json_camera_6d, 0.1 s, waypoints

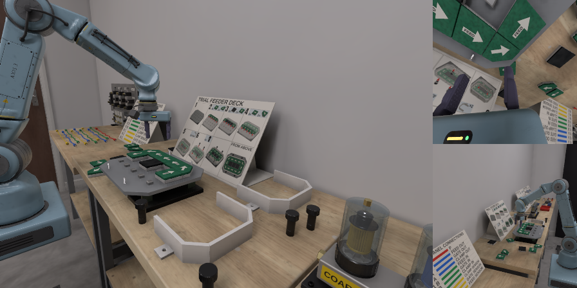R -243 -33 811, -2 97 24, -100 -2 -2, 63. Base. Camera 315, 2 -97 -26
{"arm": {"position": [-0.243, -0.033, 0.811], "rotation": [0.010, 0.245, -0.969, -1.000, -0.021, -0.015], "gripper": 0.063}, "base": [0.000, 0.000, 0.000]}

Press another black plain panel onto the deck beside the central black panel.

{"arm": {"position": [-0.261, -0.038, 0.897], "rotation": [0.322, 0.247, -0.914, -0.946, 0.051, -0.320], "gripper": 0.063}, "base": [0.000, 0.000, 0.000]}
